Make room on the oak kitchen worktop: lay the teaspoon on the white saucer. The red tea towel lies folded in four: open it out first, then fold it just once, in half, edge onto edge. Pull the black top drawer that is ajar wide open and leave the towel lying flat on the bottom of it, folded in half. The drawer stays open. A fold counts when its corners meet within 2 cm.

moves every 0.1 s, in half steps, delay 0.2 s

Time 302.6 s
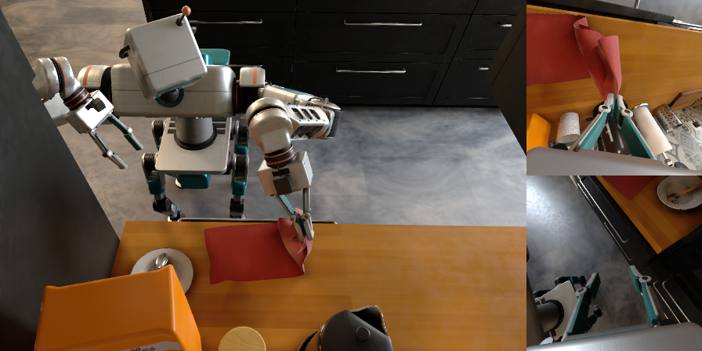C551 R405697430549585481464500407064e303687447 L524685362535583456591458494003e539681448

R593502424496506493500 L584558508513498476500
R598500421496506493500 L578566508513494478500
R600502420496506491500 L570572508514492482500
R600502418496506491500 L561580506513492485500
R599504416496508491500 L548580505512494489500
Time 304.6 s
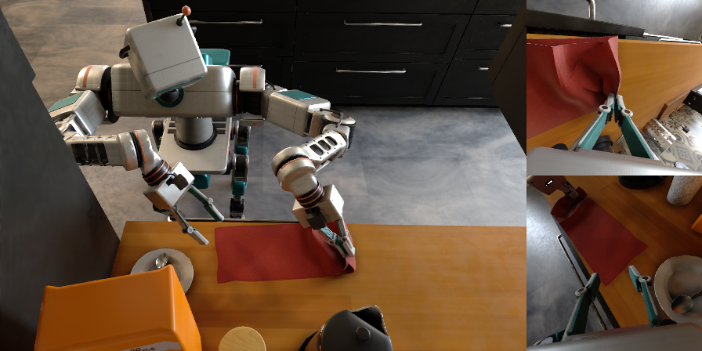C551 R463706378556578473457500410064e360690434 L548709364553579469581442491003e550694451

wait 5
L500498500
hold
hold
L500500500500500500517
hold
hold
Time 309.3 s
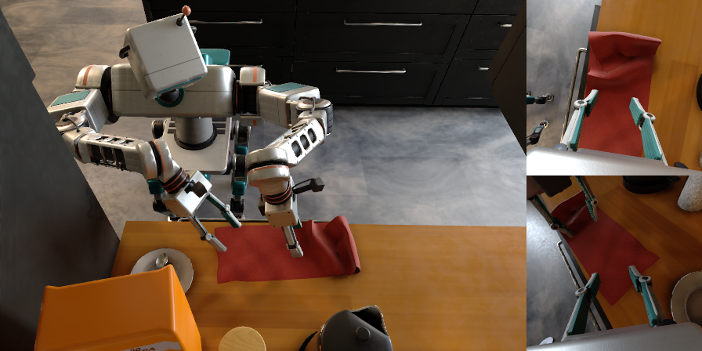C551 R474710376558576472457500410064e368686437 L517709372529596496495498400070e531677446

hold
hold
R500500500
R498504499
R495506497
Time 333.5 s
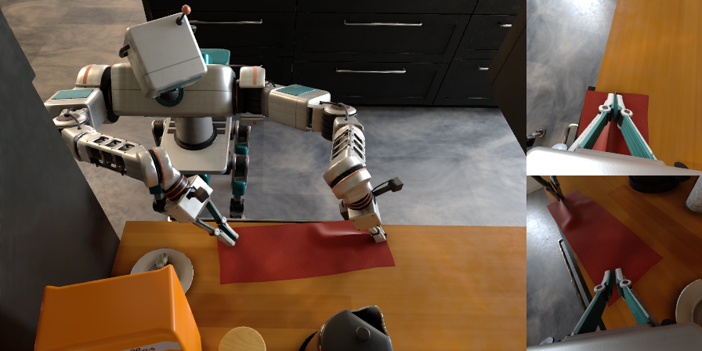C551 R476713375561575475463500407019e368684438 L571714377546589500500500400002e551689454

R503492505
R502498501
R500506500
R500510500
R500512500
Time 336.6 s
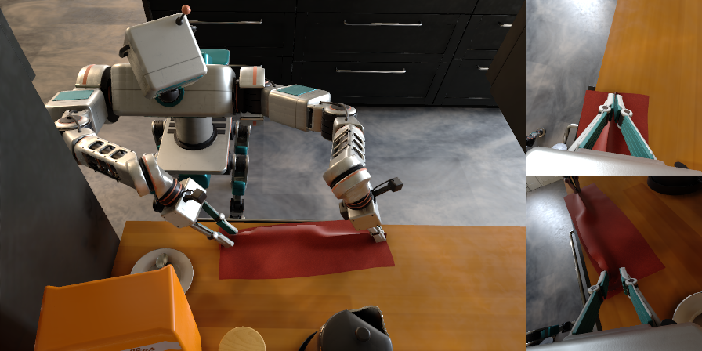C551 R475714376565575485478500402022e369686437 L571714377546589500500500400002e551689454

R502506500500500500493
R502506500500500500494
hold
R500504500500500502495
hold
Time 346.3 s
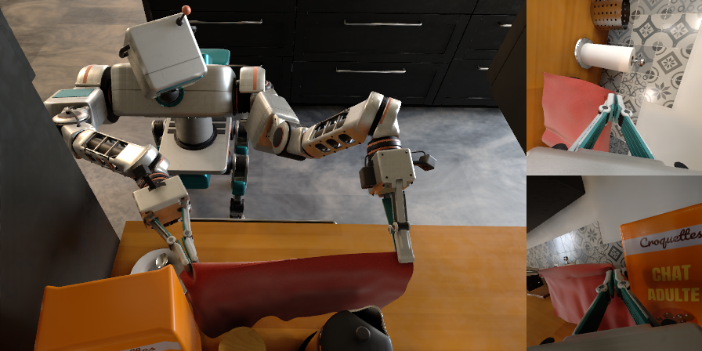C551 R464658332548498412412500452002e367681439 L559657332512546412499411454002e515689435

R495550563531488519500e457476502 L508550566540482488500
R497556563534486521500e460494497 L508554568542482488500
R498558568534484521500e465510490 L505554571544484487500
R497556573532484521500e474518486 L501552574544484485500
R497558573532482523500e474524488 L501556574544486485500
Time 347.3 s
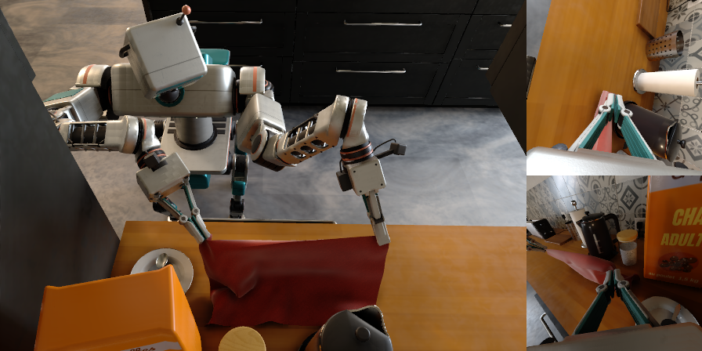C551 R464678356558542430423499436002e356681437 L560679357535578447498445417002e503693431

R503568571527468528500 L502564569540496488500
R503564571523468527500 L502562567537496491500
R503564571518468524500 L501560565533496492500
R504566567516468523500 L501562562532498494500e469542493
R503564563513468521500 L500562560532498494500e465534492
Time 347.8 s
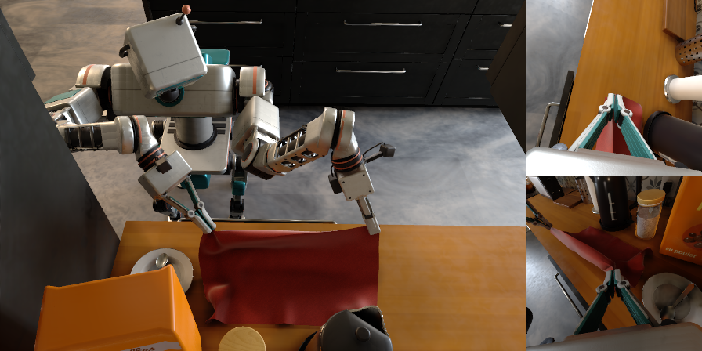C551 R465690370561562451438499422002e355683436 L560691370542585469497468405002e496700429

R504562559513468521500 L501558555530498495500e464530494
R505560554513470521500 L500558549530498497500e468532497
R503558547513474520500 L500556543526498498500e475532498
R502554543511476518500 L499554539524498498500e481530496
R501552537508480515500 L500552533520496499500
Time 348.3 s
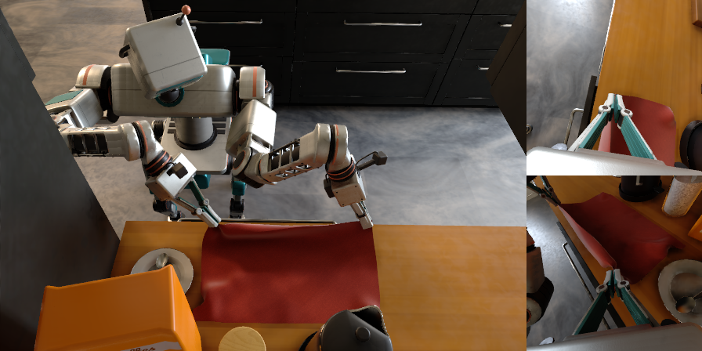C551 R466703381559575470455499410002e356685435 L561703381545588487497487401002e490707428

R503548528505482513500 L500546525518496500500
R502534518504486509500 L499534515
L500516510508498500500
hold
hold
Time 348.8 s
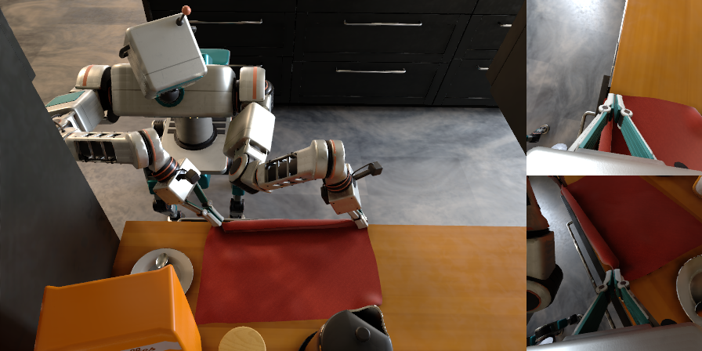C551 R466711387556581481467500406002e358687435 L561712386546589498499499400002e487713427

hold
hold
hold
hold
R500508498500498500500 L501508498
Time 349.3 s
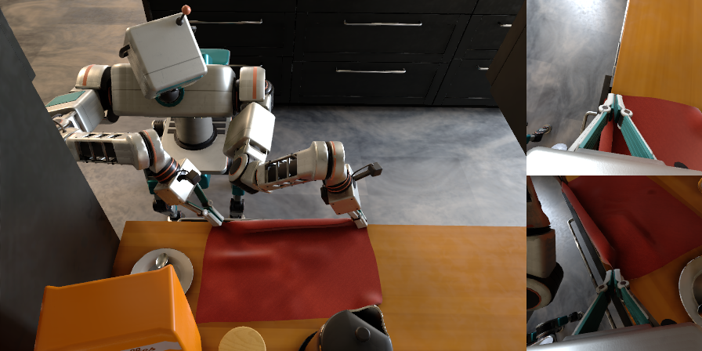C551 R466712388555581482468500405002e359687435 L561712387546589499499500400002e487714427

R499514496500494500500 L501512496
R500516492 L500514492
R500514490500496500510 L500512492500500500509
R499508494 L501506494
R500506498500498502522 L501502498500500500521
R498504500
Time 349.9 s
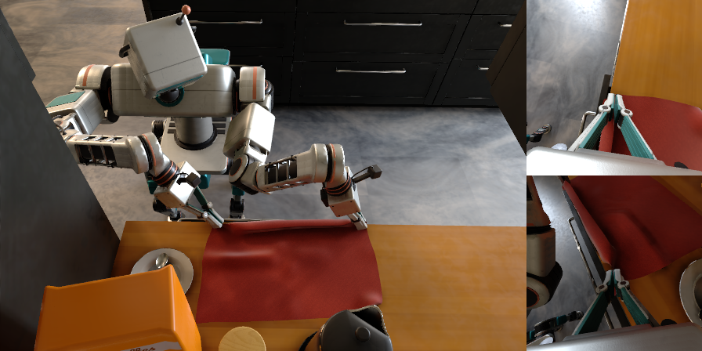C551 R466714387556581483471500404002e359689434 L560714386546589500499500400002e487715427

R499504502500500502513 L499498502500500498518
R499504504
R499504502500500500513 L499498502500500500512
R499504504 L499498502
R499502502500500500513 L499498504500500500513
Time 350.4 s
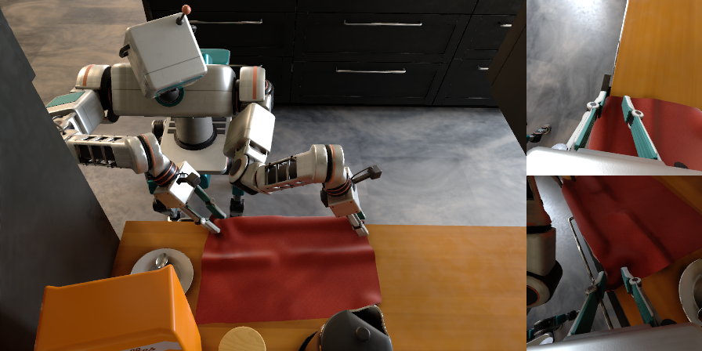C551 R466713387556581483471500404039e358688434 L561714386546589500499500400040e487715427

R499502504
R501502504 L501500504
hold
hold
hold
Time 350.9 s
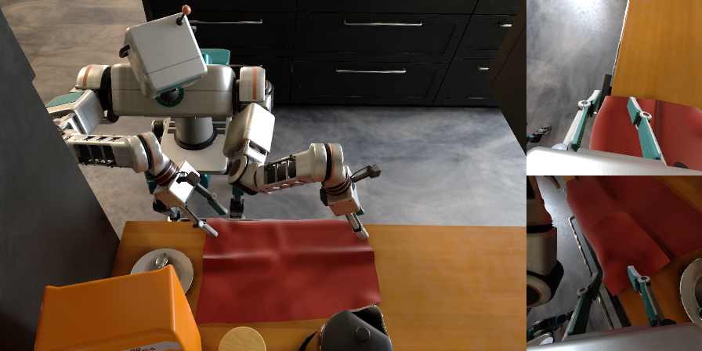C551 R466714388556581483471500404060e358688434 L560713387546589499499500400060e486715427

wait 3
R499502506 L499500504
R499502515 L498502511
R499502523 L498502519
R501502529 L500502525
R501502531 L501500529
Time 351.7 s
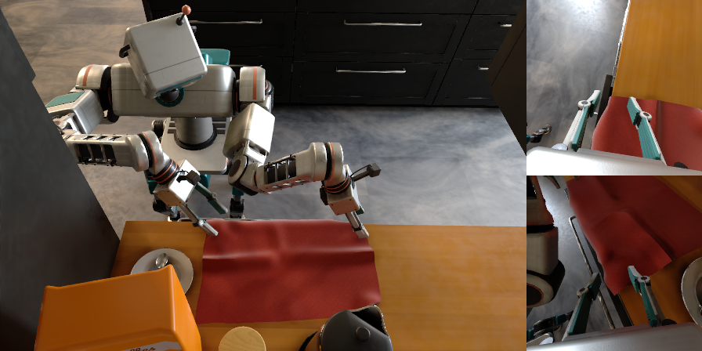C551 R466714389556581483471499404061e357688434 L560714388546589499499500400060e486716427

R502502533 L501500529
R501502531 L500500525
R500502527 L499500521
R500502518 L499500515
hold
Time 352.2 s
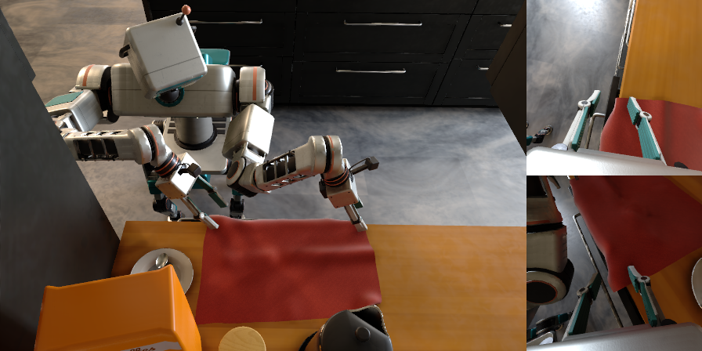C551 R466714394556581482471499404061e355688434 L561714393546589499499500400060e485718427

R501502506
hold
hold
hold
hold
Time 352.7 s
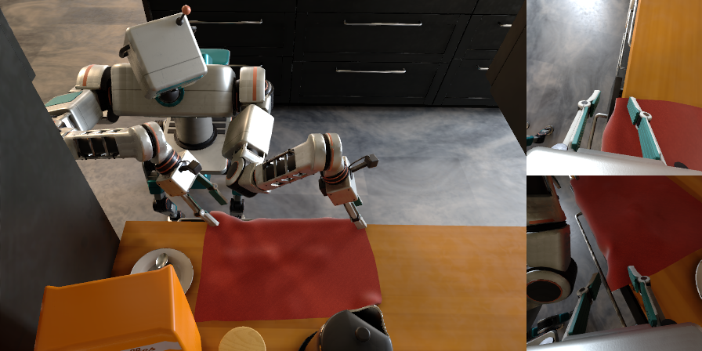C551 R466714396556581482471499404061e354688434 L560714394546589499499500400060e484718427

hold
hold
hold
R500500500500500500500
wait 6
R500500500500500500470 L522484489e516472498
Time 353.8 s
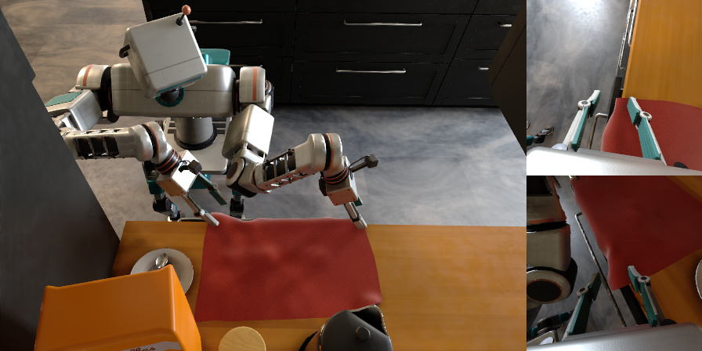C551 R466714396556581482471499404060e354688434 L561714394546589500499500400060e484718427

L539468474500504500500e533454500
L541460455499518496500
L525462441499532494500
L510468430496544493500
L500474424496550491500
L496474425496552491500
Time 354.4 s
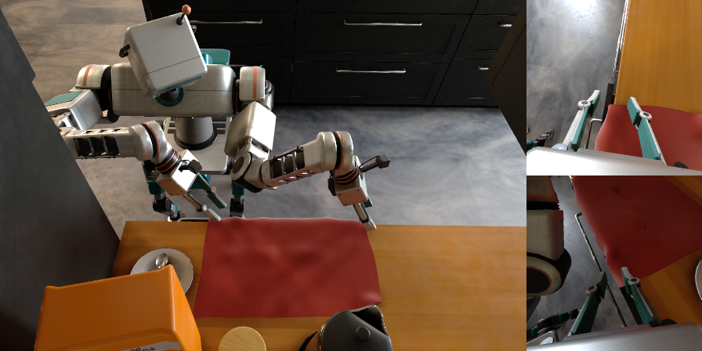C551 R466713396556581482471499404030e354687434 L566708389547588497493500400060e489712427

L492476424496552491500
L489482422496552491500
L487488423496552491500
L484494426496554493500
R500496498500500500519 L481500430497554495500
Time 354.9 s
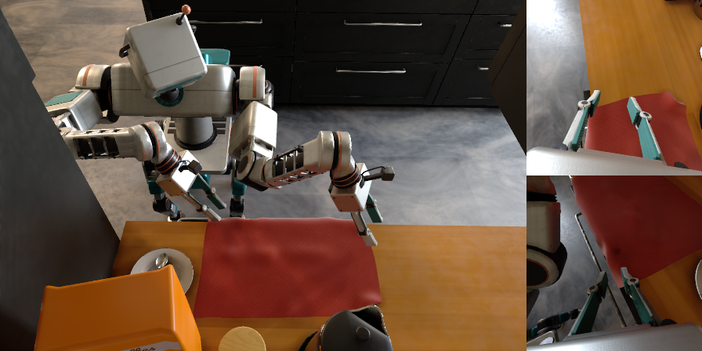C551 R466714396556581482471499404030e354688434 L565704375548585479460500408060e493711427

R501474496 L480506433495554497500
R501452487500504498514 L478510435495552497500
R503450470496514493500 L474514436495552497500
R504466450493528487493 L472516437495552497500
R505484429490536484500 L473520439495552497500
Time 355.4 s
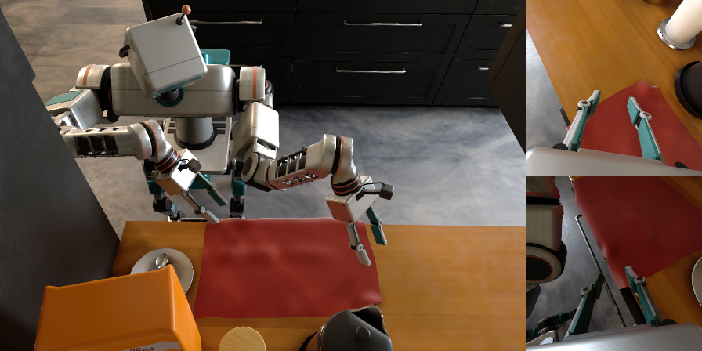C551 R466709395556581482470499405048e355685435 L561704360539583460429500430060e497712427

R505496419487542480496 L476524444498550499500
R506498414487544480500 L481532455498538499500
R506500414487544479496 L486538468498524500500
R506500412487544479500 L491540480498512500500
R506502412487544480497 L498534490
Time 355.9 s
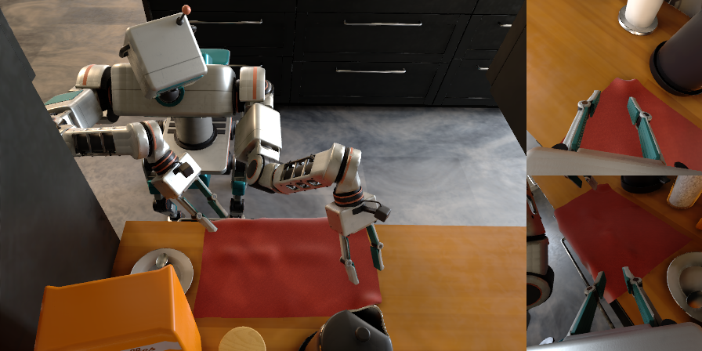C551 R466707383557574465450497413038e355686435 L556707350527582449411501454060e499714427

R504502415487544480500 L494522499
R504502421487542480500 L488512511
R502514434488534484500 L480508519
R502530448491524490500 L473506525
R502536467 L472502529
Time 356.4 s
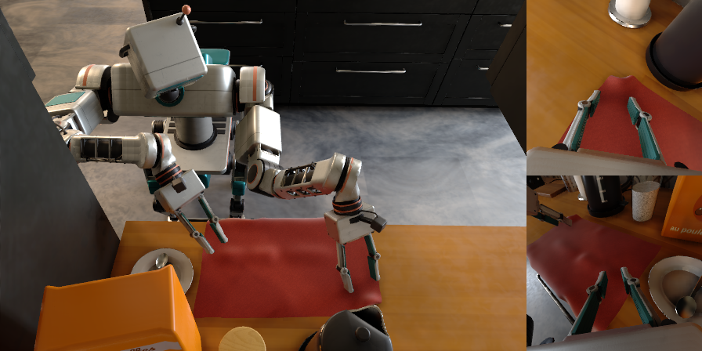C551 R467707365552562441425500433031e358689434 L554713348524581447409500459060e498720427

R500538482 L472502529
R500532490 L478502522
R499524496
R500516498
hold
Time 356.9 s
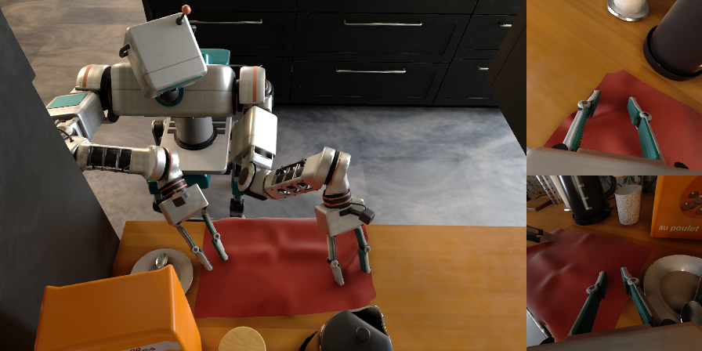C551 R467713359549558436420500439031e359693433 L549714353524581447409500459060e492723427

R500506500500500500497
hold
hold
R500506498502500500496
hold
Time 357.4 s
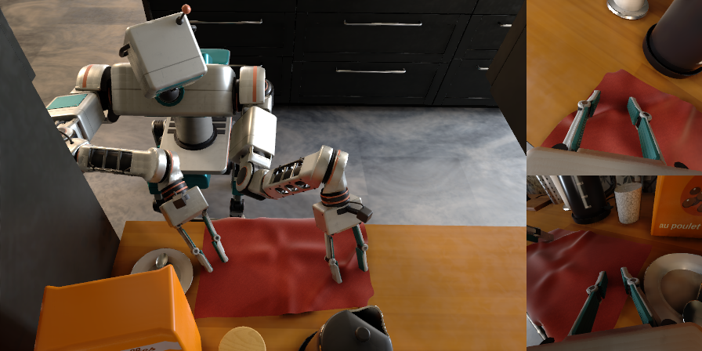C551 R467714359549558435421500439031e358694433 L549714354524581447409500459060e491722427

hold
L511502487
L521502476
R502506491 L530502464
R502506483502502500500 L533502459
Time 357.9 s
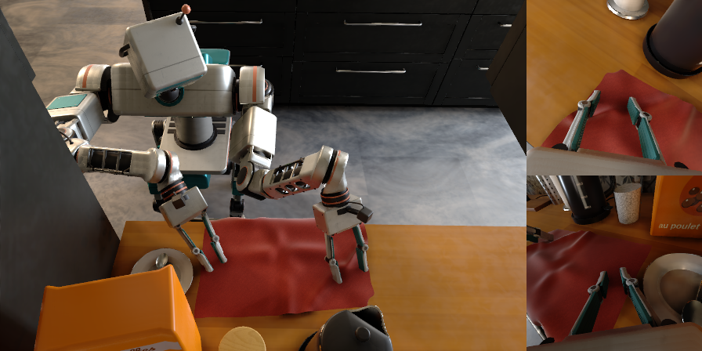C551 R467714359550558435421500439027e358694433 L549714353524581447409500459060e492722427

R502504473500502500500 L529502458
R501504469 L523502459
R500504467 L515502459
R500504465500502498500 L509502461
R500504465500502498503 L505502462
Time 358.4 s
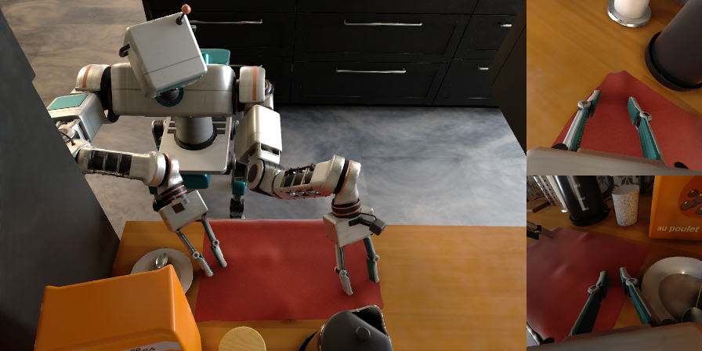C551 R467714356549557434420500440027e360694433 L554714346524582448409500459060e500719427

R501504469 L501502463
R501504477 L502502473
R501504485
hold
hold
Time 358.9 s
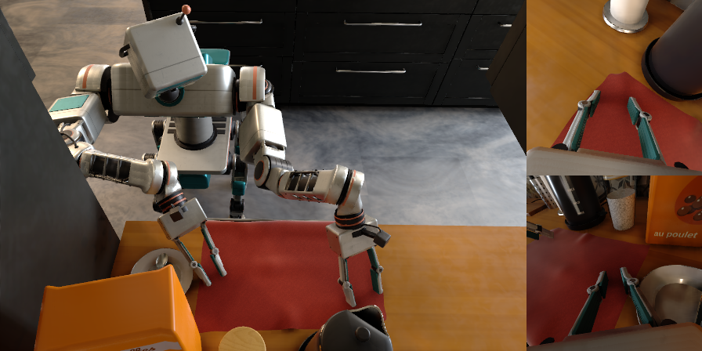C551 R467714350549557434420500441030e363696433 L555714339524582448409500459060e504715428

hold
hold
hold
hold
hold
